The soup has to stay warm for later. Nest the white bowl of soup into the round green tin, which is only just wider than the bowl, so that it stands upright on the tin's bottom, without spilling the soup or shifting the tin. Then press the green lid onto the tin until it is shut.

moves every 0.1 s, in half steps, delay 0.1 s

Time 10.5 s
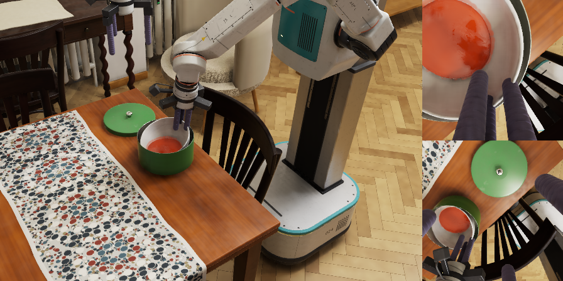C539 R444663557500600500442500581116e512585628 L485714528490599513490486598020e570592534

L508492506
L508494506
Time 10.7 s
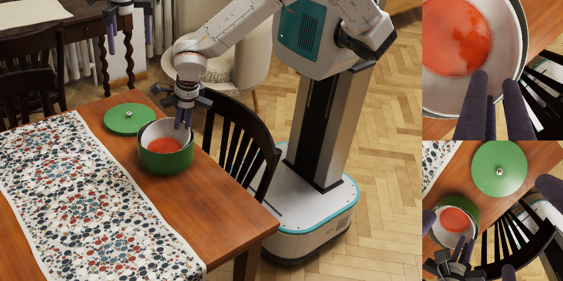C539 R444663557500600500442500581116e512585628 L486714529490599513490486598020e571591534

L507496504
L502492501
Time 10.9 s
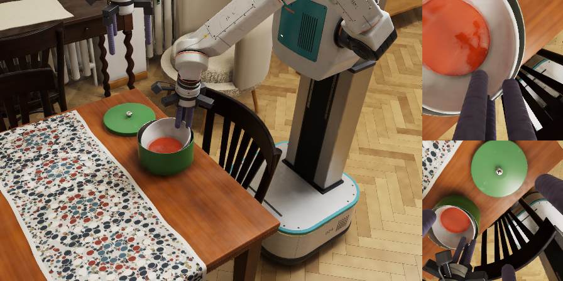C539 R444663557500600500442500581116e512585628 L487713529490599513490486598020e571591535

L500486498
L495482495
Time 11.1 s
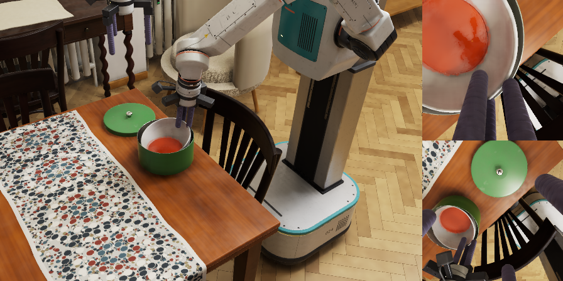C539 R444663557500600500442500581116e512585628 L487713529490599513490486598020e571590535

L490484492
hold
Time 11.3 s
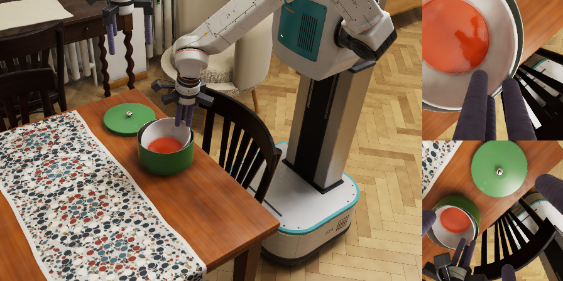C539 R444663557500600500442500581116e512585628 L486711528490599513490486598020e571590535

hold
hold
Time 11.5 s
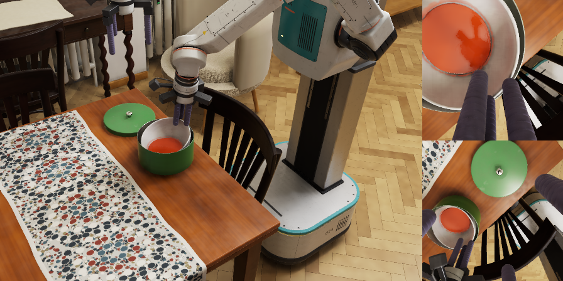C539 R444663557500600500442500581116e512585628 L485710528490599513490486598020e571591534

hold
hold
